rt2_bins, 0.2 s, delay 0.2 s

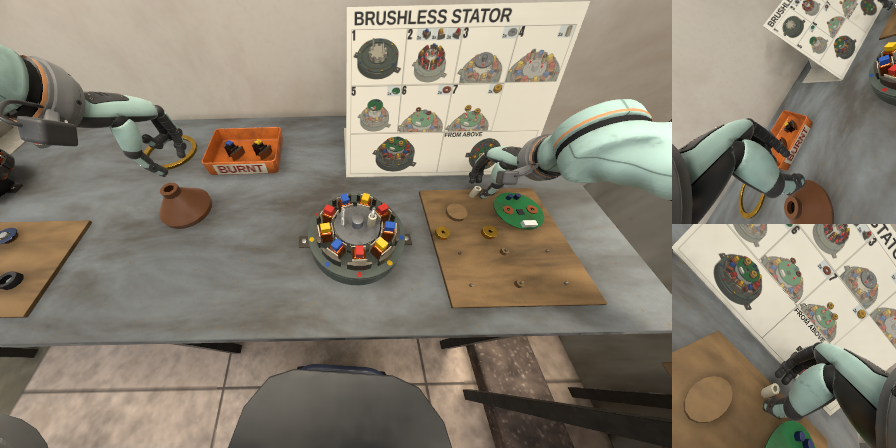R 546 -266 880, 0 0 -100, 100 7 0, 28, tips 12 19 105, 20 59 106, 5 60 105. L 465 272 1002, 0 0 -100, -96 26 0, 16, tips 13 -19 104, 13 -59 105, 6 -36 62. Base. Head 3 41. Camera 215 5 1230, 54 4 -84, 6 -100 -2

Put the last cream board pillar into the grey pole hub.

0 128 129 127 128 128 128 165 128 128 128 128 128 128 128 128 128 128 128 128 128 128 128 204 128 128 128 128 128 128 128 128 128 128 128 128 128 128
